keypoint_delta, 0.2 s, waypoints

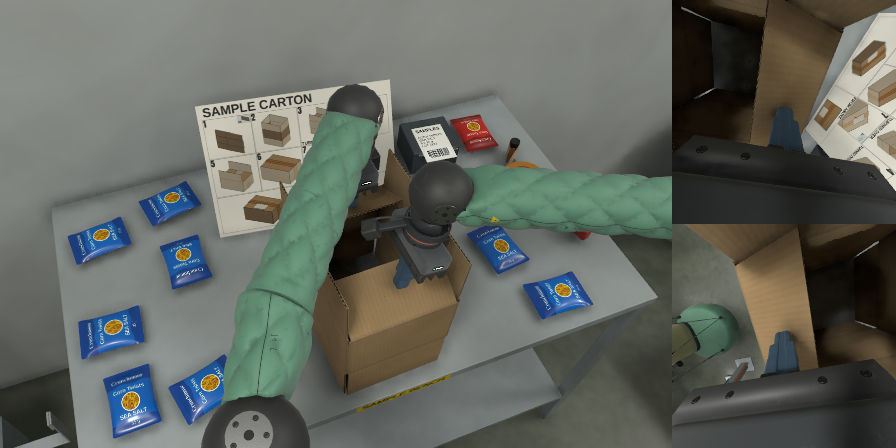R 120 833 517, -16 98 -7, -38 0 92, 0. L 38 833 684, 0 100 0, -39 0 92, 0. Base. Camera 1110, 1 80 60, 100 -2 0

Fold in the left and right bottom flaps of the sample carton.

R499500500502499495499499503 L498499500502500505506500497 B501500500
